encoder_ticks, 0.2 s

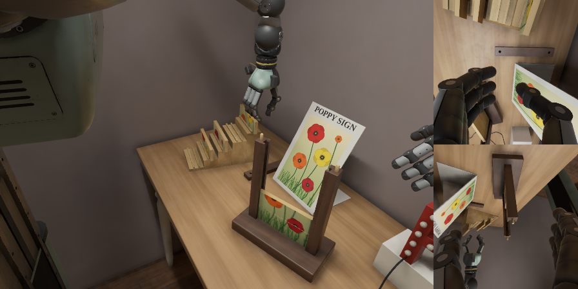R joints 104 13 -142 53 -33 75 -63, 627 -112 1130, -38 48 -79, -78 -62 0, 126, tips 0 -75 145, 23 74 147, 0 74 147, -23 74 147. L joints 102 47 -126 95 -62 5 -35, 542 330 1016, 1 0 -100, 99 16 1, 28, tips 0 24 145, 23 -22 147, 0 -22 146, -23 -22 146. Torso joints 906. Base. Camera 173 -411 1399, 24 82 -53, 96 -28 0
3231,2195,428,2656,1669,2907,1333,126,0,-75,145,23,74,147,0,74,147,-23,74,147,3205,2586,617,3123,1346,2109,1652,28,0,24,145,23,-22,147,0,-22,146,-23,-22,146,906,0,0,2048

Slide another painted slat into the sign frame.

3232,2196,428,2657,1668,2907,1334,126,0,-75,145,23,74,147,0,74,147,-23,74,147,3205,2622,614,3082,1339,2121,1532,29,0,25,145,23,-22,147,0,-22,146,-23,-22,146,905,0,0,2048
